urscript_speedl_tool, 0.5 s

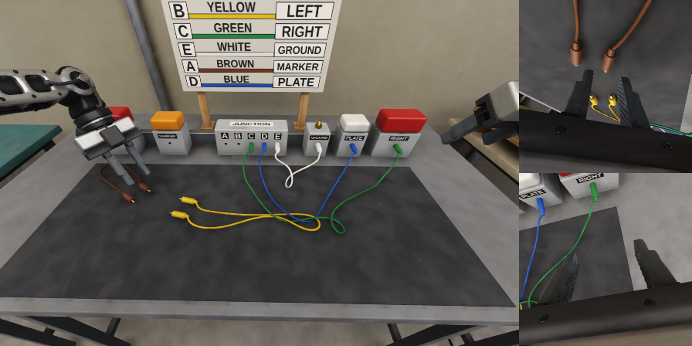R 384 214 326, 1 86 50, 100 0 -3, 66. L -287 340 359, 41 87 -29, 59 0 81, 30. Base. Head 0 43. Camera 386, 0 68 73, 100 0 0

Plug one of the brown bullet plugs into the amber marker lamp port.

speedl(in_tool([0.000, 0.000, 0.000, 0.00, 0.00, 0.00]), a=5) # right
rq_move(103) # right
speedl(in_tool([0.010, 0.000, 0.017, 0.00, -0.01, -0.02]), a=5) # left
rq_move(192) # left
set_base([0.000, 0.000, 0.000])
set_head([0.00, 0.00])
